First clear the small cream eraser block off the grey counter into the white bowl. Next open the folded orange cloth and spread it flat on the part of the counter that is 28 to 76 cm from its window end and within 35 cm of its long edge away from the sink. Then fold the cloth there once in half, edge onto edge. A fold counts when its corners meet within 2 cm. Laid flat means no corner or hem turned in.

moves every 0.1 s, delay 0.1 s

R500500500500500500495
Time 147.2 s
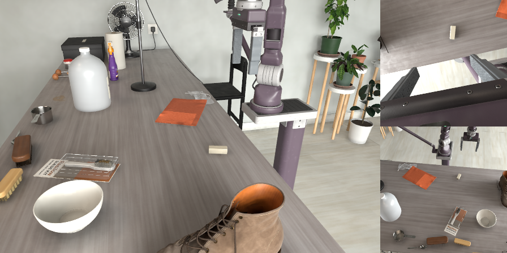C527 R537554445500600500480500598110e570493497

R499506501500501500500
R496515503500502500486
R493527506500504500500
R490538509500506500486
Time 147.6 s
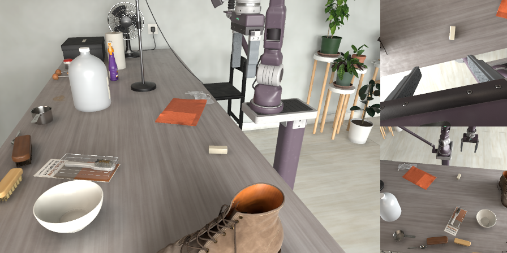C527 R536558446500600500482500598096e570493498

R488546511500507500500
R487550512500508500490
R487551512500508501500
R487552512500508501490
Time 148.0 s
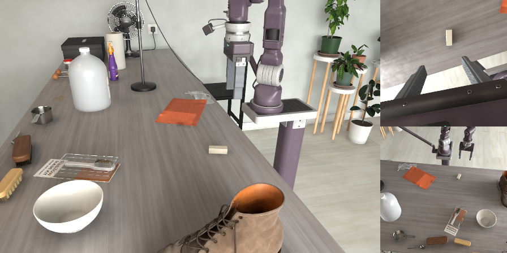C527 R531577450501600500492500600076e568493497

R487551512500508501500
R486551512499508500494
R488546511499507500500
R489539510500506501500
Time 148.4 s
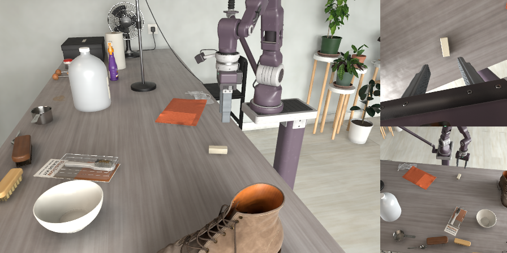C527 R525598455501600500503500600060e563495491

R493526506500504501500
R497512503
hold
R500500500
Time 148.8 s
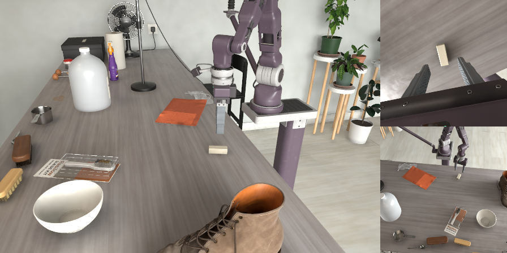C527 R523607457500600500507500600060e558497486

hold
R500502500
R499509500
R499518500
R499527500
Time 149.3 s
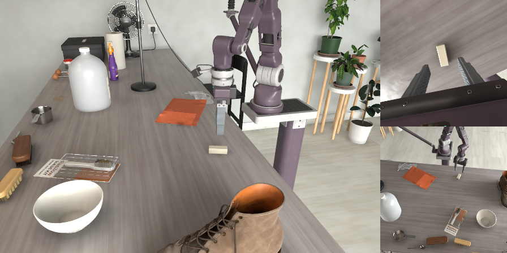C527 R523608457500600500507500600060e557498485

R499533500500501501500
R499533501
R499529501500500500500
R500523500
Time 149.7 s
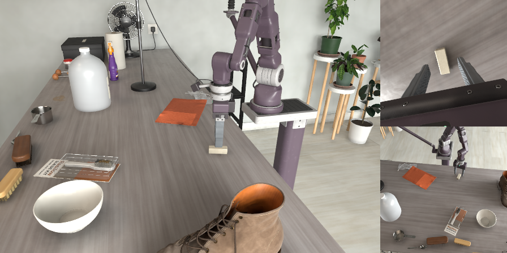C527 R523621457500600500508500600060e552502477

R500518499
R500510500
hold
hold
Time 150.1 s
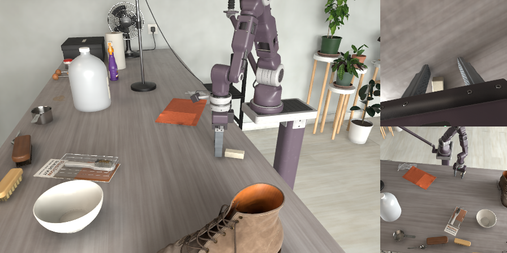C527 R523628457500600500508500600060e548506472

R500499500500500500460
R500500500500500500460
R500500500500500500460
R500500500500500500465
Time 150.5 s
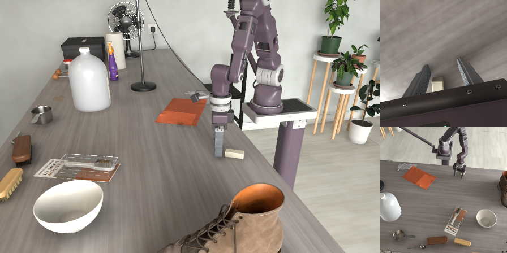C527 R523628457500600500508500600048e548506472

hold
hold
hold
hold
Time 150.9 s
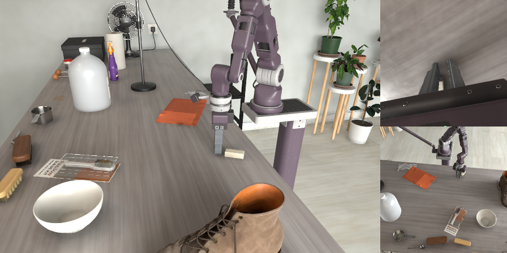C527 R523628457500600500508500600019e548506472

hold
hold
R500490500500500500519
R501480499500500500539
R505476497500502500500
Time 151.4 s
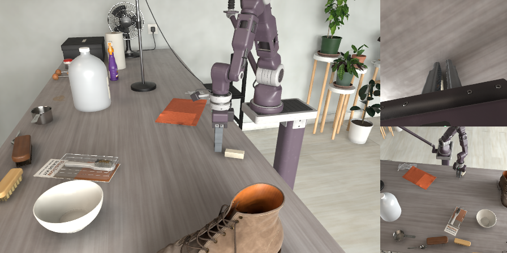C527 R523626457500600500508500600013e548506473

R510479494500504500540
R516486491500507500524
R520494489500510500507
R522501488500511500500
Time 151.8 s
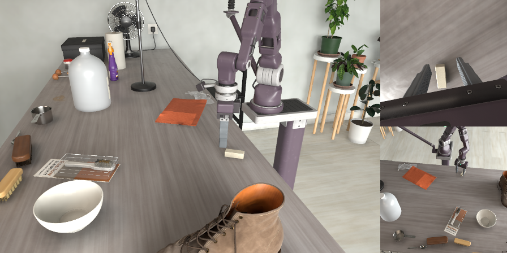C527 R527618454499600500515500599059e555501478

R521504488500510500500
R516512491500507500500e502504490
R511519495500504499500e495508486
R506522498
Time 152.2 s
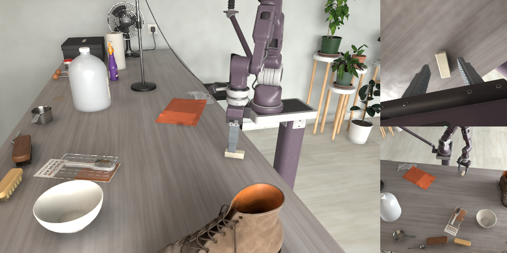C527 R535622450499600501527500596059e560502474

R502520499
R500513500
hold
hold
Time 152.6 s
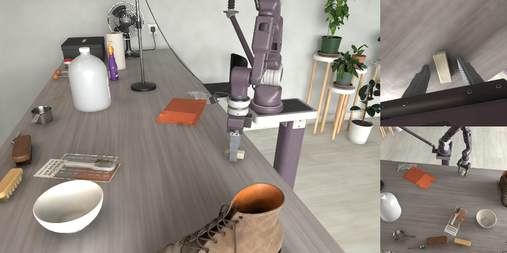C527 R536628450500600501528499596059e557506468

R500499500499500500460
R500500500500500500460
R500500500500500500460
hold
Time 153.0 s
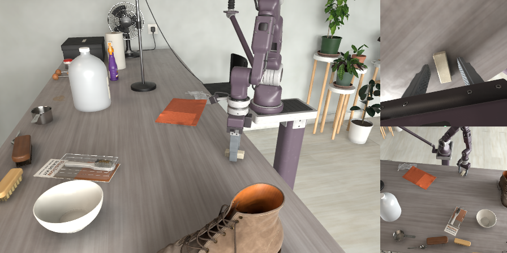C527 R536628450500600500528500596049e557506468

R500500500500500500474
hold
hold
hold
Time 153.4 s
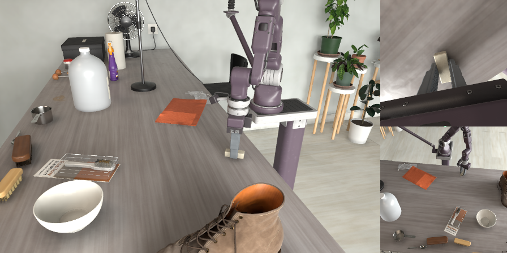C527 R536628450500600500528500596023e557506468

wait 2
R496491497
R491480494
R486468491
R482461488
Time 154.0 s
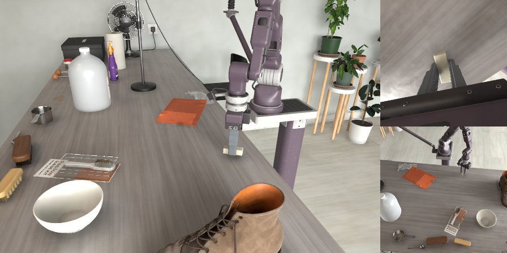C527 R533623449500600500528500596023e557504471

R477455485
R473455483500499501500
R468461480499498503500
R465468478499495505500
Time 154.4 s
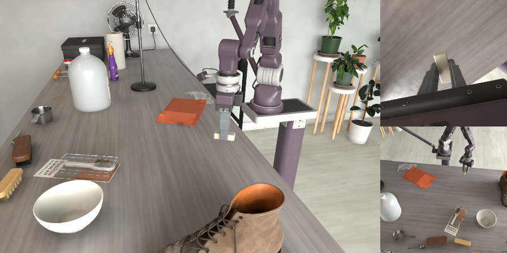C527 R524606442499600500527500596023e558500478

R464477477498492509500
R463484477497489513500
R461491476496487515500
R459495474496486515500
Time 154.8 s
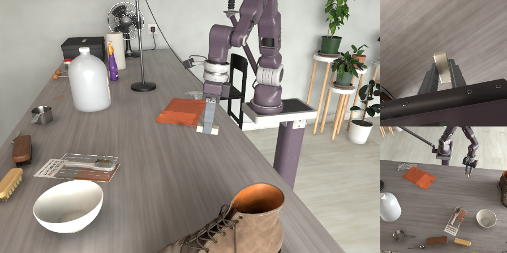C527 R509597433487599496515506599023e556501477

R457497473496486515500
R457497473496487515500
R457498472496487515500
R457498472496487516500
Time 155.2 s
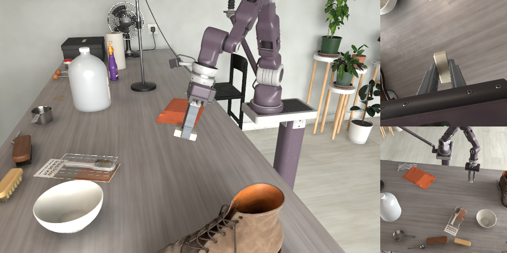C527 R493596423470595488495511599023e553504472

R457498472496486516500
R458497472496486515500
R457497471496486515500
R457497472496486515500
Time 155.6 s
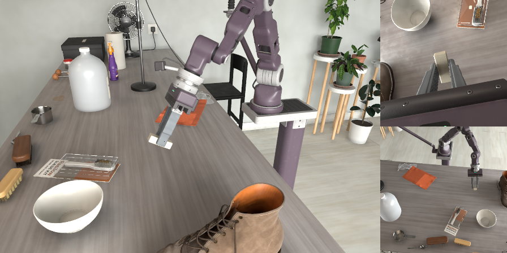C527 R476595412455586477474512596023e548509466

R459497472496486515500
R459496472496487516500
R459496471496487516500
R459497471496486515500
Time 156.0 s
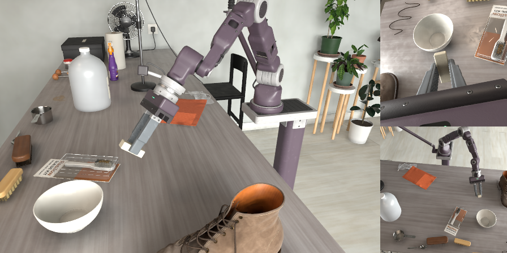C527 R459594401444575464455509589023e542516461

R460497472496486515500
R461496473496487515500
R467497475496488513500
R473497481497491510500
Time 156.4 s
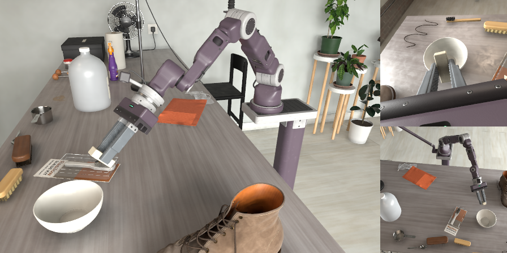C527 R444593390439562450438503579023e534526456

R484498489498495506500
hold
R499500499499499501500
hold
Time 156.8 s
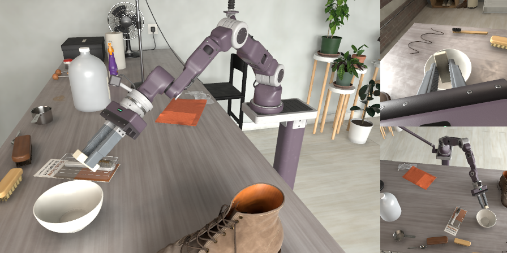C527 R438592386438556445433500574023e528532455

hold
hold
R496508496
R492517493501500499500
R488527491502500499500
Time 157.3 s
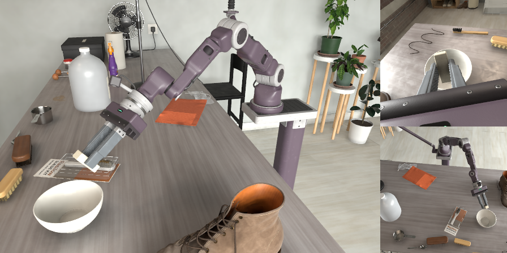C527 R438593385439556444433500574023e528533455

R486531491502500498500
R488531492
R491528494
R494526495500500500500
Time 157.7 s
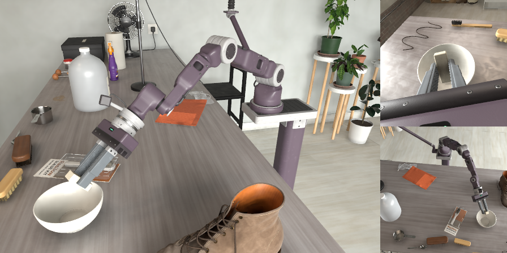C527 R433605382440559446433500574023e521544454

R496525496
R497523497
R498519498500500500522
R499512499
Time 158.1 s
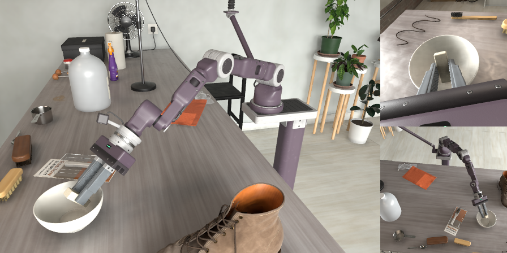C527 R431615380440559446433500574023e519553451

hold
hold
hold
hold
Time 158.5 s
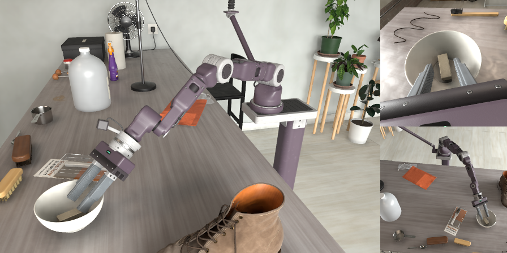C527 R431618380440559446433500574045e519556450

R503491503
R506479506
R510464509
R514456512
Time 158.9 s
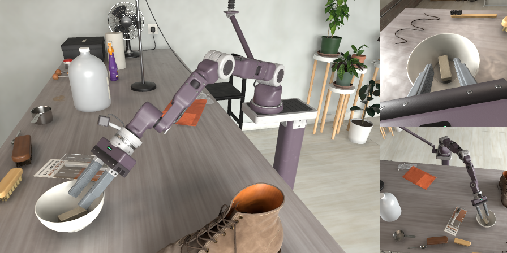C527 R432614381440559446433500574045e520551451

R516452518
R517452525
R517462536501504496500
R516473547502507492500
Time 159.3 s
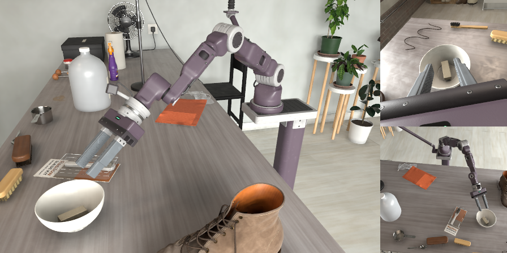C527 R438596388440558446433500574045e527533457

R515487555503509490500
R514496559503509490503
R513502561503510489500e502473540
R513503560504510489500e500477542
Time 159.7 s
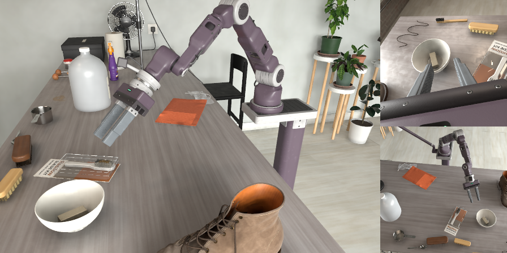C527 R444589409441566454442505581045e531517469

R513503561504509489500e500480543
R513502560503509489504
R513503561503509489500
R513503560503510489500
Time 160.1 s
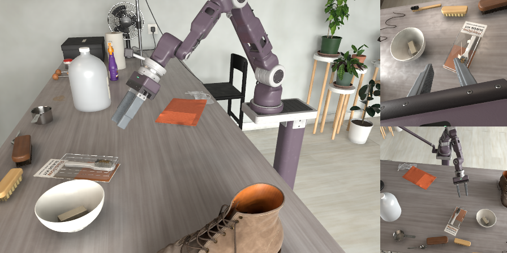C527 R448589433446576464454509588045e532508485

R513502559503509489500
R513502560503509489500
R513502560503509489500
R513502560503510489500
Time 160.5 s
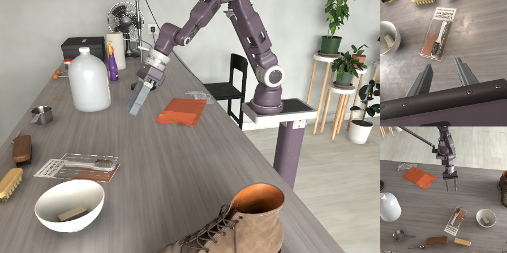C527 R454590457453584473468512594049e534504500

R513502560503510489503
R513502560503509489500
R514501560504509489500
R514501560504510489500
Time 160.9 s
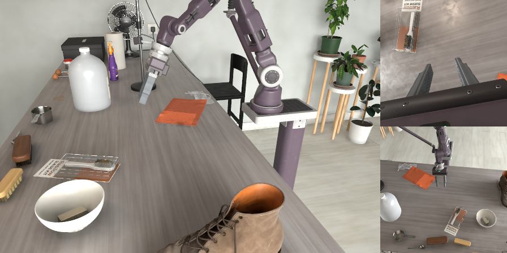C527 R459591481462591481482512598052e537502511

R514501561503510489500e502501522
R513502561503510489500
R513501561503510489500
R514501561503510489500
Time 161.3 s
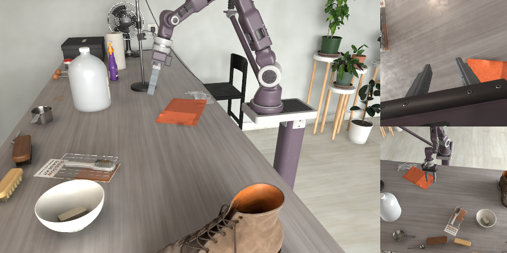C527 R464591505474596489496510599052e538501519

R514501560503509490500
R514501560504509490503
R513501559504509490500
R513500558503509490500
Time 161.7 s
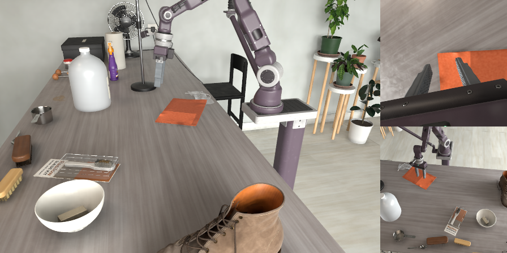C527 R470592528486599495510506599052e537503526

R512501551503508491500
R510501541503507492500
R505500524
R502500510
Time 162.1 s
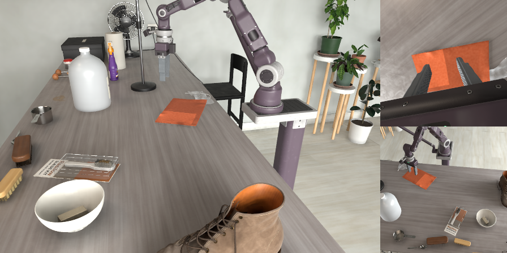C527 R474592548498600499522501598055e533507533

hold
hold
R500500500500500500500
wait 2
R500509499e499502505
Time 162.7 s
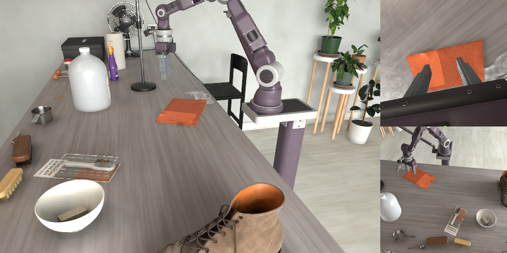C527 R475592551500600500523500597055e533508534

R500521499
R501534500
R501542501500501500500
R502548501
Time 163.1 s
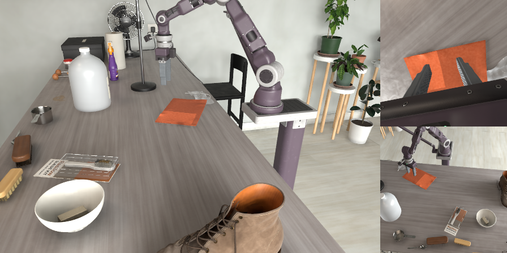C527 R475599551500600500523500597055e531510536

R502548500
R501543500
R501536500
R501528500
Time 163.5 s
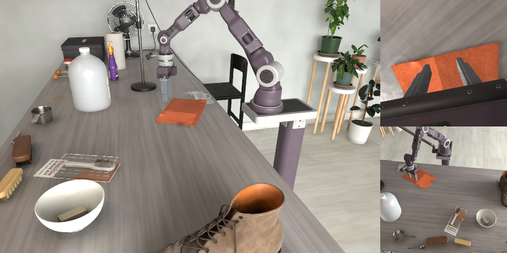C527 R475618551500600500524500597055e525515538

R500520500
R500514500
R500510500
R500505500
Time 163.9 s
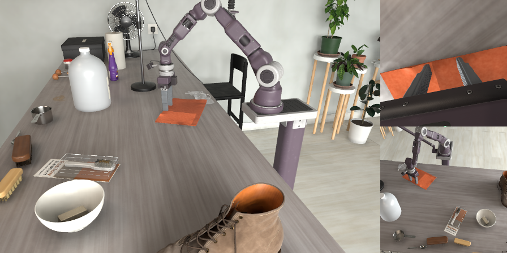C527 R476628551500600500524500597055e521519539

hold
hold
R500502500500500500490
R501502500500500500490
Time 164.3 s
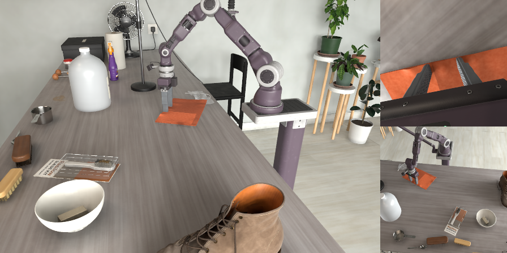C527 R476628551500600500524500597055e520519539

R501502499500500500490
R502502499500500500490
R502502499500500500490
R502502500500500500490
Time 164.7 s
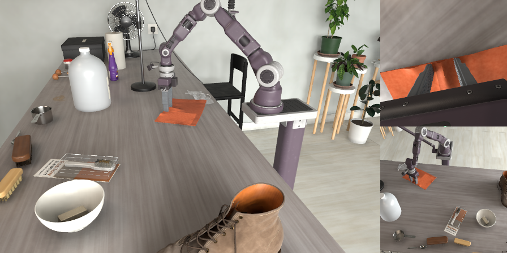C527 R476628551500600500524500597045e521519539

R502502500500500500490
R502502500500500499490
R501502500500500499490
R500502500500500500490
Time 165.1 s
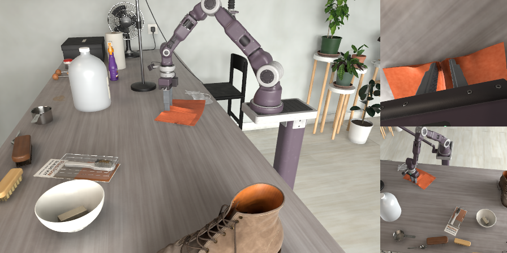C527 R476628551500600500524500597026e521519539

R499502500500500500490
R499502500500500500491
R499502500500500500495
R498502500
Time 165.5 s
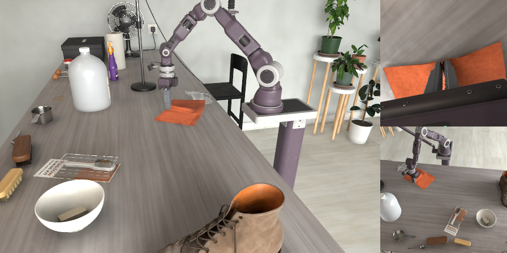C527 R476628551500600500524500597008e521519539

hold
R498501500
R500492500500500502500
R503481499501500505500
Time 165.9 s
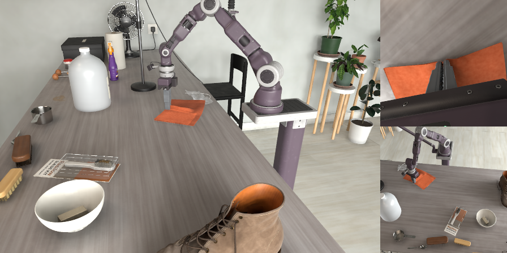C527 R476628551500600500524500597003e521519539

R509468498502500509500
R515462496503500512500
R518465496503500512500
R517474496503500509500
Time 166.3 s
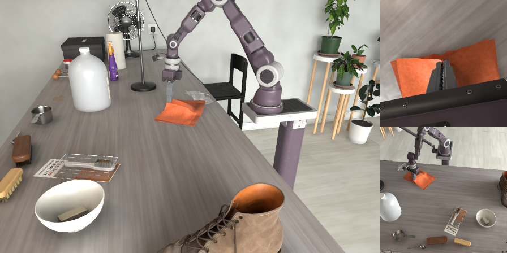C527 R479618550489599503524500597003e531509534

R510486497501500505500
R504495499
hold
hold
